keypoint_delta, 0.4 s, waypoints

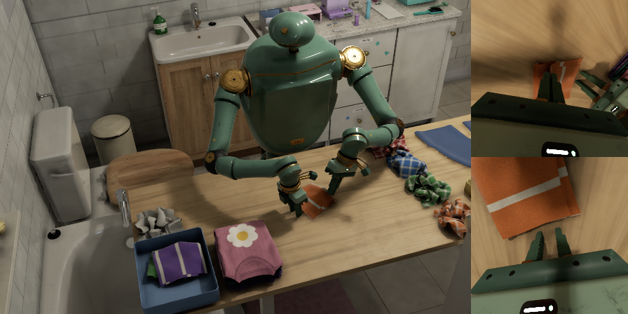R 127 1229 1241, 14 99 5, 53 -3 -85, 24. L 260 1192 1294, -36 91 -20, -76 -41 -50, 2. Base. Camera 1243, -4 62 79, 100 7 0

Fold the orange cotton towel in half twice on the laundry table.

R499502500498500503503499495 L496481498495501510502503517 B500500500
